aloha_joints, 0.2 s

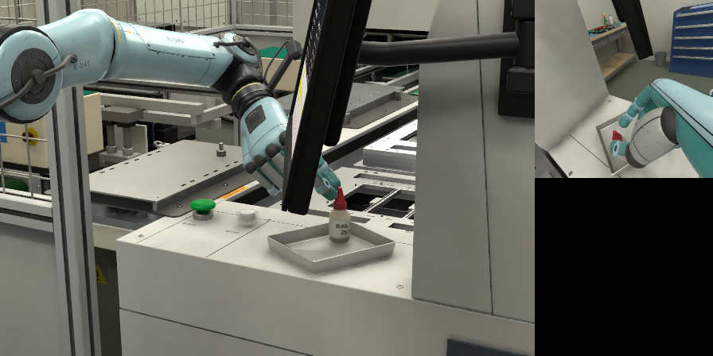R joints -85 -4 60 46 -50 102 172, 506 578 82, 66 22 -72, 31 -95 0, 13, tips 18 34 148, 18 77 149, 7 52 88, -12 48 78, -25 46 71. Camera 1037 -522 442, -48 83 -27, 87 49 -1
[-1.486, -0.063, 1.039, 0.802, -0.870, 1.783, 3.003, 0.11, 0.018, 0.034, 0.148, 0.018, 0.077, 0.149, 0.007, 0.052, 0.088, -0.012, 0.048, 0.078, -0.025, 0.046, 0.071]

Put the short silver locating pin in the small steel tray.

[-1.547, -0.119, 1.038, 0.835, -0.899, 1.738, 2.934, 0.11, 0.018, 0.034, 0.148, 0.018, 0.077, 0.149, 0.008, 0.052, 0.088, -0.012, 0.048, 0.078, -0.025, 0.047, 0.070]
